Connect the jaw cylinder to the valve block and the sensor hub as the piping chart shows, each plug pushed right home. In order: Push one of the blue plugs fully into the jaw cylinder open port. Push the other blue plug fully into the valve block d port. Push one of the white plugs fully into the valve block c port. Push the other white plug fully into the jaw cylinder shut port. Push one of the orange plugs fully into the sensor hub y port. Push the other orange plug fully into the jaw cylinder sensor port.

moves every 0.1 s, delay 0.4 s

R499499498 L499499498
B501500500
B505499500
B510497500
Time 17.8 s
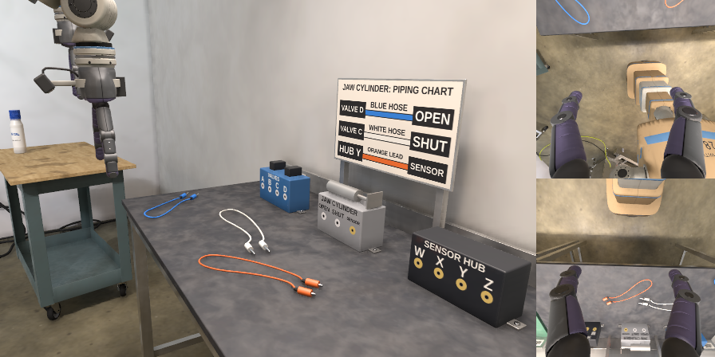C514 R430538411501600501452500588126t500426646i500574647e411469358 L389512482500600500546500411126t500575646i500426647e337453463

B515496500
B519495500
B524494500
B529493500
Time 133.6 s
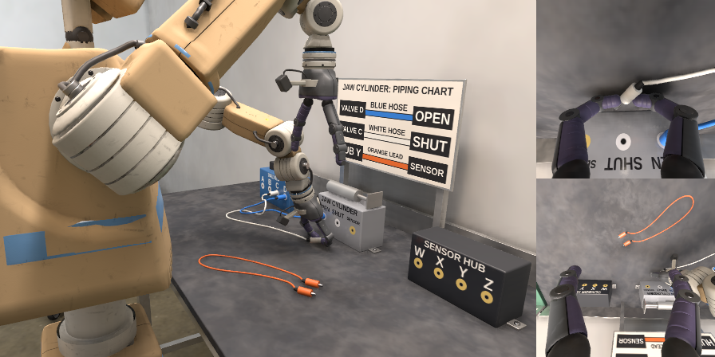C514 R520538433501600501452500588126t500426646i500574647e501469381 L534609490536591520453500588013t500517630i500487630e462522495

L497498498i500503499
L495498497
L492498496500499500500
L490498495500497500500
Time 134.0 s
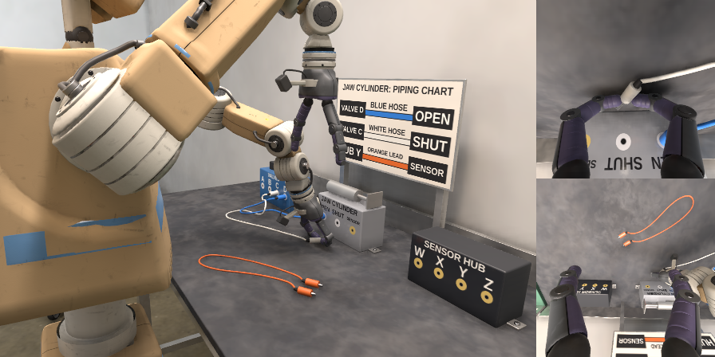C514 R520538433501600501452500588126t500426646i500574647e501469381 L534609490536591520453500588011t500516630i500488630e462522495

L489498493500496500500
L488498493500495500500
L488499494500494500500
L488499494500494500500
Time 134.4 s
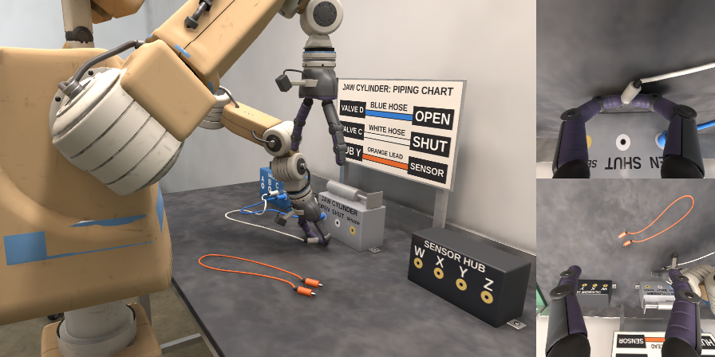C514 R520538433501600501452500588126t500426646i500574647e501469381 L532609489536591520452500588011t500516630i500488630e462522496

L488498494500494500500
L488498494500494500500
L489499495500494500500
L490499495500495500500
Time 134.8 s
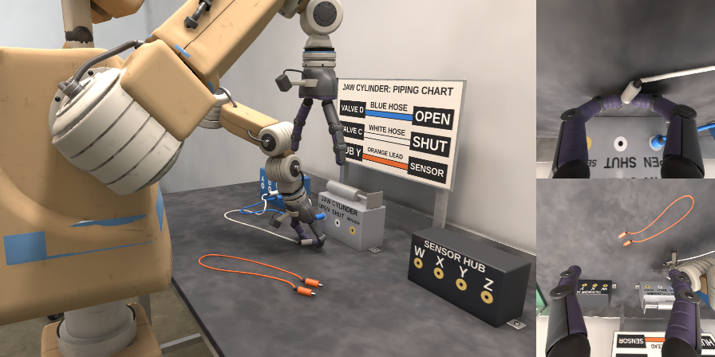C514 R520538433501600501452500588126t500426646i500574647e501469381 L527609487535591523446500584011t500516630i500488630e461521497

L492499496500496501500
L494499497500496501500
L496499497
hold
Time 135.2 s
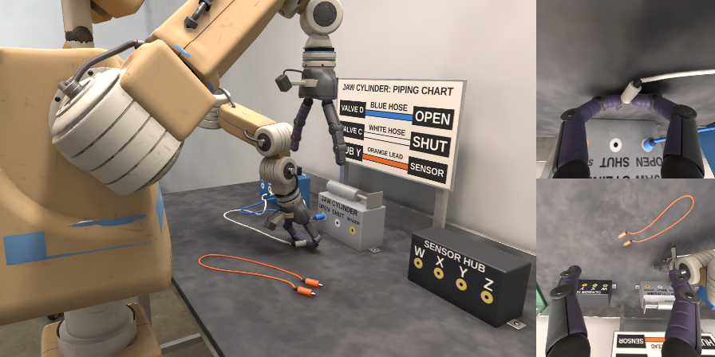C514 R520538433501600501452500588126t500426646i500574647e501469381 L523609485533591525439500579011t500516630i500488630e461522497

hold
hold
Lt500499500i500501500
Lt500501500i500499500
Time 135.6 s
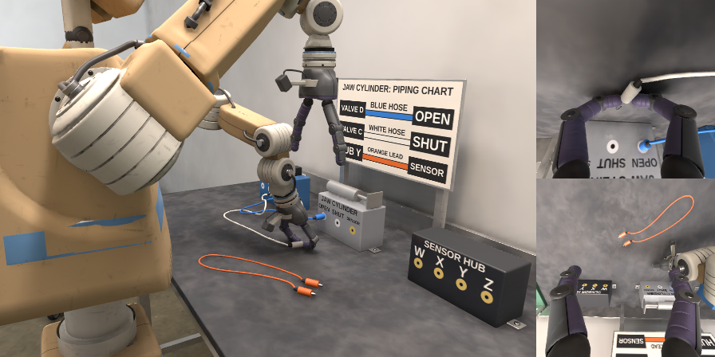C514 R520538433501600501452500588126t500426646i500574647e501469381 L521609484531591527436500577011t500516630i500488630e461522496

Lt500503500i500498500
Lt500505500i500496500
Lt500508500i500490500
hold
Lt500503500
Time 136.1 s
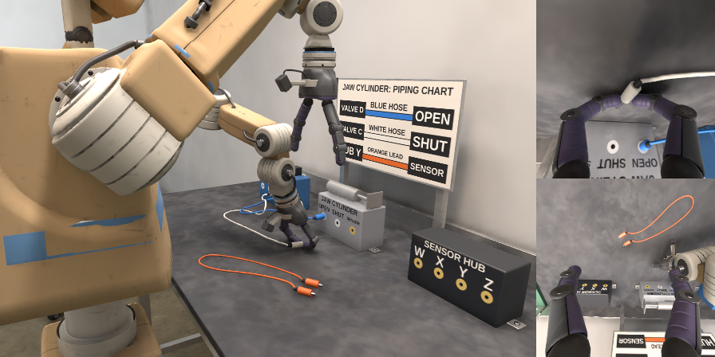C514 R520538433501600501452500588126t500426646i500574647e501469381 L521609484531591527436500577012t500516630i500487630e461522496

hold
Lt500499500
hold
L498498499500502500500
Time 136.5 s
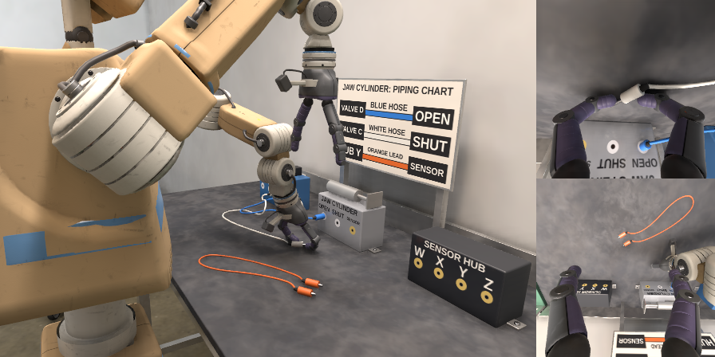C514 R520538433501600501452500588126t500426646i500574647e501469381 L521609484531591527436500577029t500524630i500479630e461522496

L497498499500505500500
L496498499500509500500
L495498498500513500500
L494498497500516501500
L494498498500516501500
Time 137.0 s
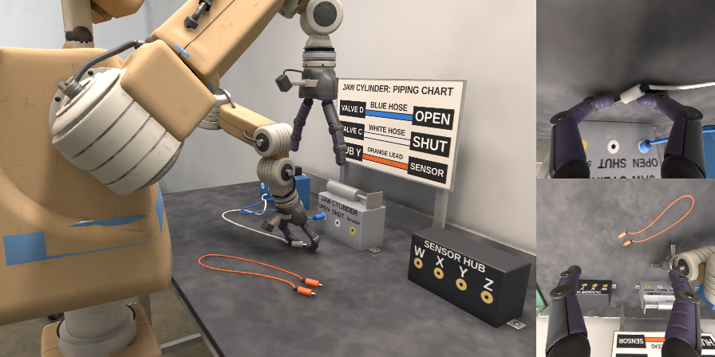C514 R520538433501600501452500588126t500426646i500574647e501469381 L521609484532591526437500578030t500523630i500477630e461522496

L494498498499515501500
L494498498499515501500t500499500i500501500
L495498498499513500500t500498500i500502500e493495511
L496498498500510500500i500503499
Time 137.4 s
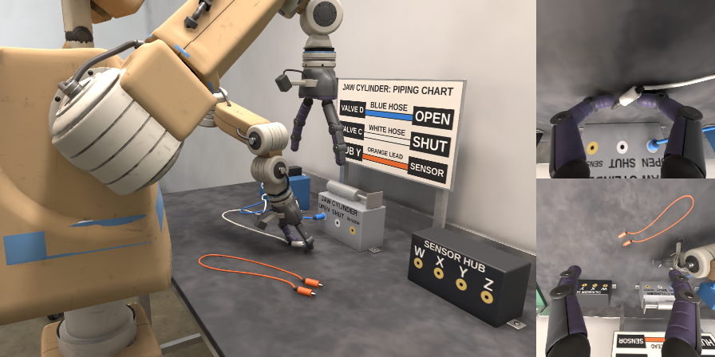C514 R520538433501600501452500588126t500426646i500574647e501469381 L519609483535591520453499588030t500523630i500477630e459521501

L497498499500506500500
Lt500499499i500502499
Lt500500499i500501500
Lt500500501i500499501
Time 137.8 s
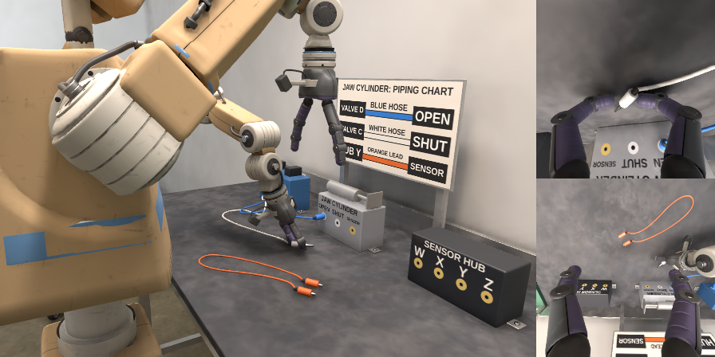C514 R520538433501600501452500588126t500426646i500574647e501469381 L517609483538592512471499596027t500522630i500478630e456520507

hold
Lt500500501
hold
L499498499500502500500
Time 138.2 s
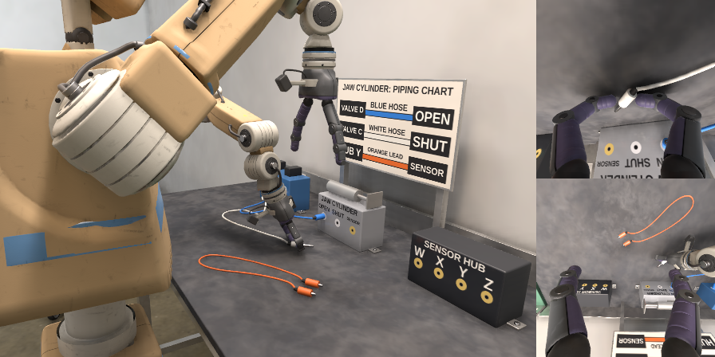C514 R520538433501600501452500588126t500426646i500574647e500470381 L517609483538592511474499597024t500521629i500480630e455519508

L499498499500505500500
L499499499500509500500
L499499500500512500500
L500499500500513500500
L500498500500514500500
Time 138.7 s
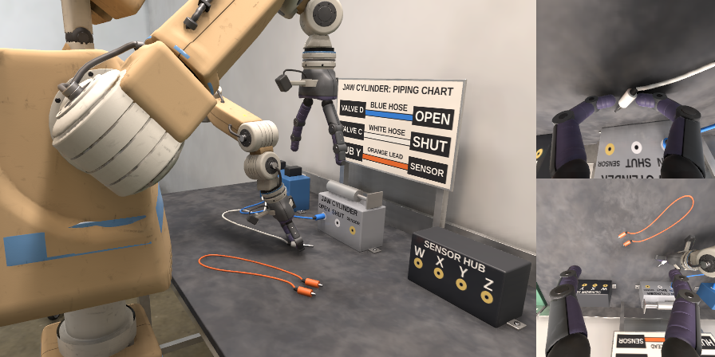C514 R520538433501600501452500588126t500426646i500574647e500470381 L517609483538592510476499597026t500521630i500479630e455519508

L499498500500514500500
L499498500500515501500
L500498500500514500500
L500498500500514500500
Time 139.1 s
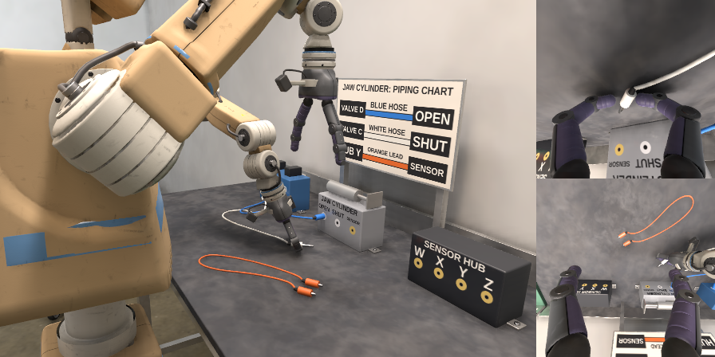C514 R520538433501600501452500588126t500426646i500574647e500470381 L517609482539592504492499600026t500521630i500479630e453518511

L499498499500512500500
L499498499500508500500
L499499500500505500500
hold
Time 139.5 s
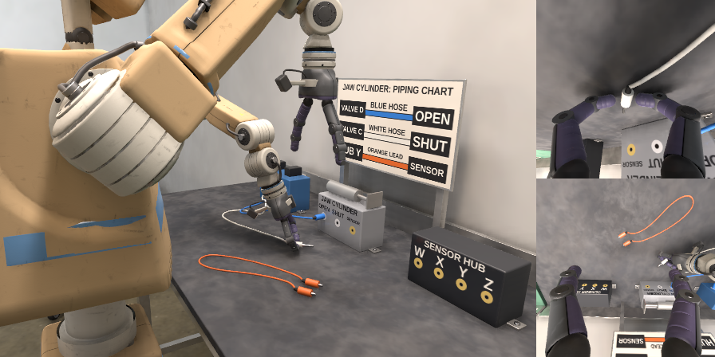C514 R520538433501600501452500588126t500426646i500574647e500470381 L517609483539592496513499599026t500521630i500479630e451518513

hold
hold
L500499499500501500500
L500500500500503500500
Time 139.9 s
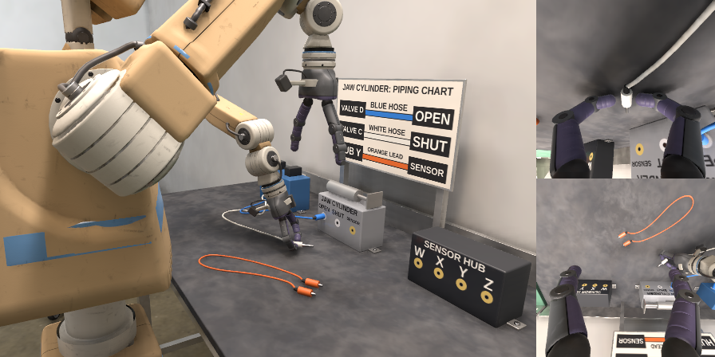C514 R520538433501600501452500588126t500426646i500574647e500470381 L517609483538592491524499597026t500521630i500479630e449517514

L500500500500503500500
L499500500
L499500499
L499500499
L499500499
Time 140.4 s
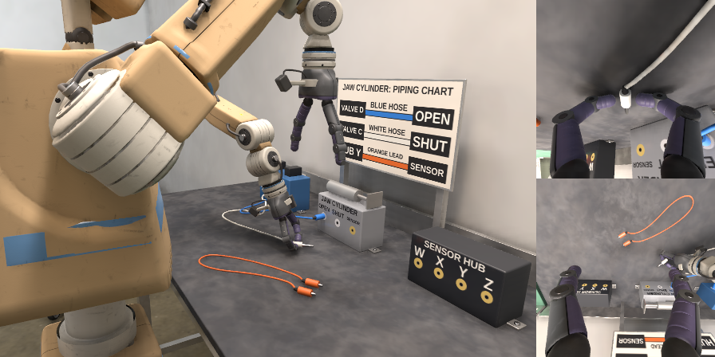C514 R520538433501600501452500588126t500426646i500574647e500470381 L517609483537592490526500596026t500521630i500479630e449518515

hold
Lt500501500
Lt500499500i500501500
Lt500495500i500505500
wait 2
Lt500498501i500504501
Lt500498501i500504501
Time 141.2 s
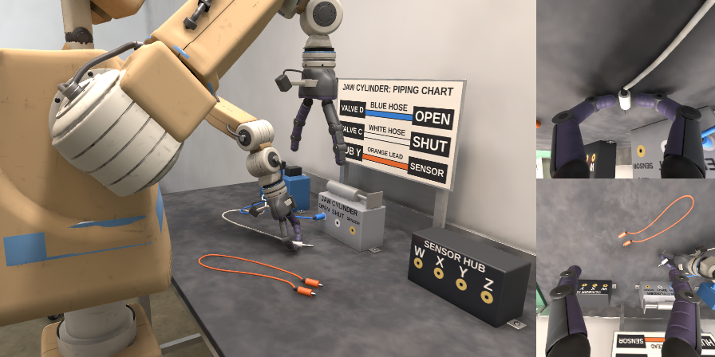C514 R520538433501600501452500588126t500426646i500574647e500470381 L517610483537592490527500596025t500521630i500479630e449518515

Lt500498501i500504501
Lt500500501i500500501
Lt500500499i500502498
Lt500498498i500505497
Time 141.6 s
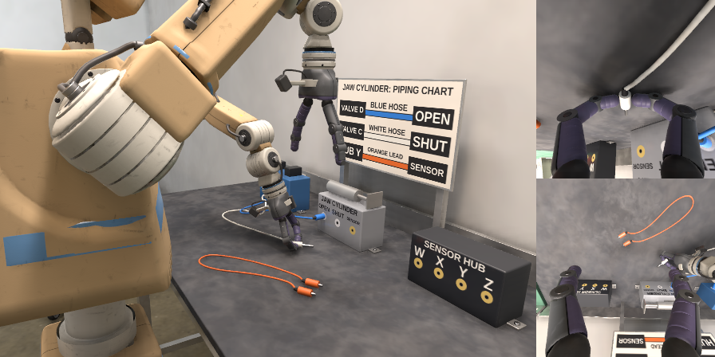C514 R520538433501600501452500588126t500426646i500574647e500470381 L517610483537592490527500596014t500516630i500485630e449518515

Lt500497498i500508496
Li500506497
Lt500498500i500504499
Lt500497499i500505498
Lt500496499i500506498
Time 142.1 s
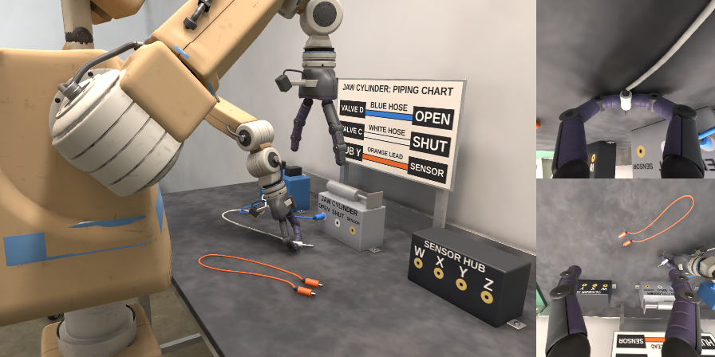C514 R520538433501600501452500588126t500426646i500574647e500470381 L517610483537592490527500596011t500515629i500487630e449518515

L499498498t500495498i500508496
L499497498t500496498i500506497
L499495499
L500493499
L500492499
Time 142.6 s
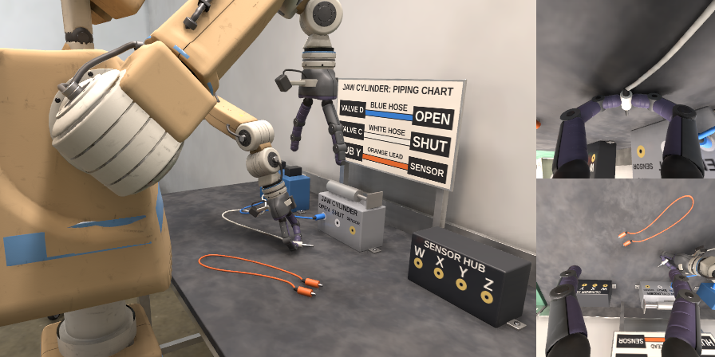C514 R520538433501600501452500588126t500426646i500574647e500470381 L517610483537592490527500596010t500515629i500488630e449518515

L500491498
L499491499
L499490499
L499491500
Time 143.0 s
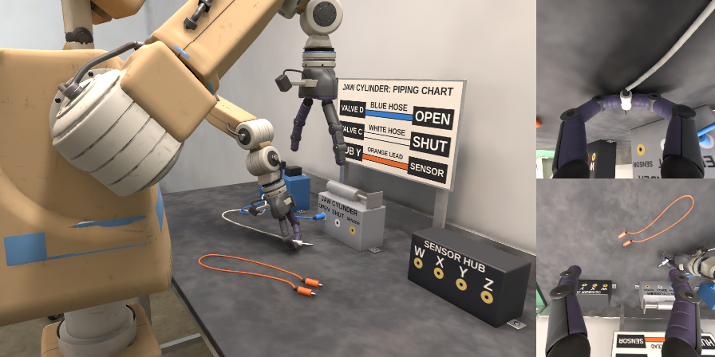C514 R520538433501600501452500588126t500426646i500574647e500470381 L517609483537592490527500596010t500514629i500488630e449517515

L500492499
L500494499
hold
hold
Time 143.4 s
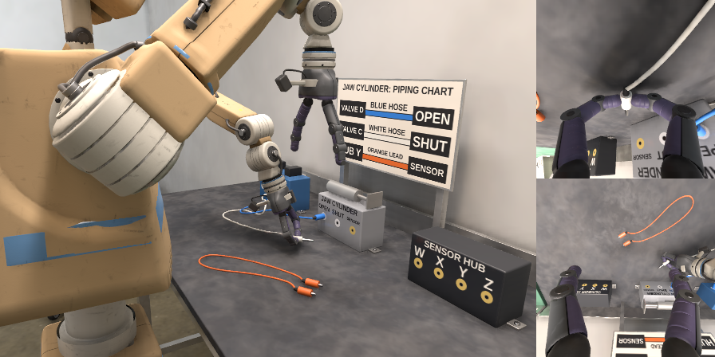C514 R520538433501600501452500588126t500426646i500574647e500470381 L517606483537592490527500596010t500514629i500488630e449515515

hold
L500497498500497500500t500496498i500507496
L501496497500493500500t500495497i500509495
L503495497500488500500
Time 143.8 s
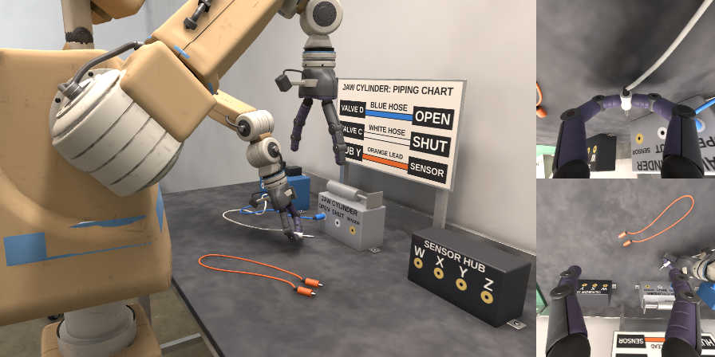C514 R520538433501600501452500588126t500426646i500574647e500470381 L517604483537592490527500596010t500514629i500488630e448514515

L505495498501485500500t500494497i500510495
L507495499501484500500
L508496500500483500500
L509496501500483500500
L510495501500484500500
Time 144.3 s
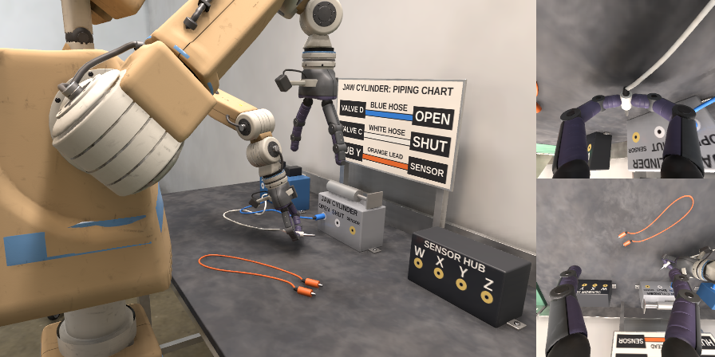C514 R520538433501600501452500588126t500426646i500574647e500470381 L518603483538592493518500598010t500514629i500488630e449514514

L511494502501483500500
L511495502501483500500
L512496502501484500500
L513496504500484500500
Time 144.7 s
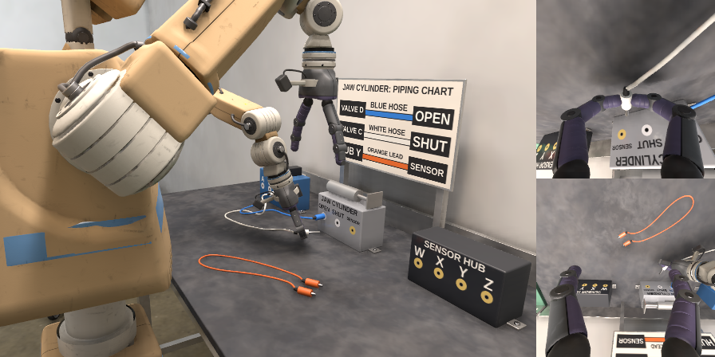C514 R520538433501600501452500588126t500426646i500574647e500470381 L521602483538592502495500600009t500514629i500488630e453515510

L514497504500485501500
L513497504500488501500
L510497502500491501500t500493497i500511495
L508497503500493500500t500494497i500510495
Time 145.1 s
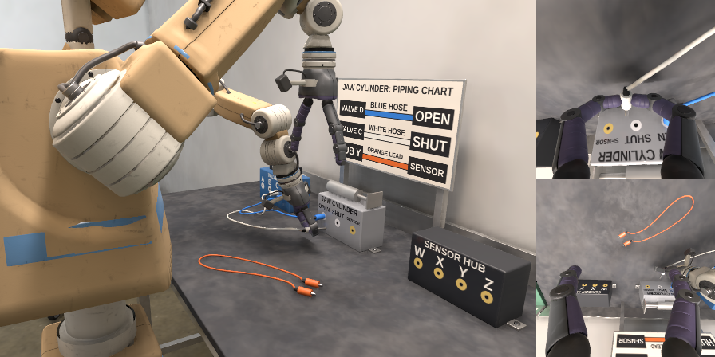C514 R520538433501600501452500588126t500426646i500574647e500470381 L527600485536592511471499596009t500514629i500488630e458515503

L504498501500496500500
hold
hold
hold
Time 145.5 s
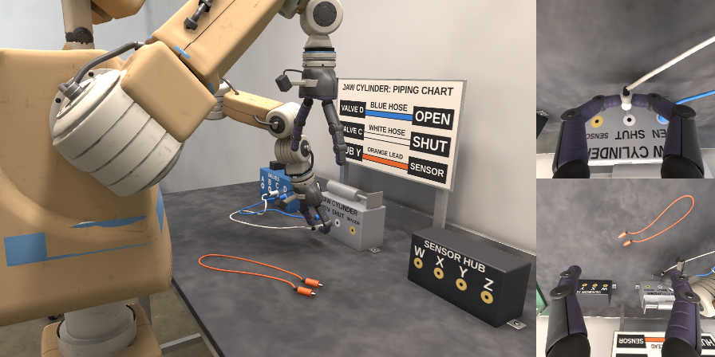C514 R520538433501600501452500588126t500426646i500574647e500469381 L532600487532593517455499589009t500514629i500488630e462516495

hold
hold
hold
L499498500
